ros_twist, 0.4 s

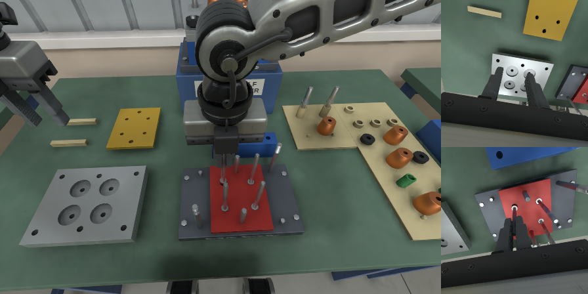R 325 -5 113, 0 0 -100, 5 -100 0, 7. L 370 300 173, 0 0 -100, 0 -100 0, 39. Base. Head 0 52. Camera 115 0 418, 62 0 -79, 0 -100 0

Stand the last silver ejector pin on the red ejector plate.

right_twist: {linear: {x: -0.003, y: -0.002, z: -0.008}, angular: {x: 0.00, y: 0.00, z: 0.00}}
right_gripper: {position: 0.000}
left_twist: {linear: {x: 0.000, y: 0.000, z: 0.000}, angular: {x: 0.00, y: 0.00, z: 0.00}}
left_gripper: {position: 0.039}
cmd_vel: {linear: {x: 0.000, y: 0.000}, angular: {z: 0.000}}
head: {pan: 0.00, tilt: 0.00}
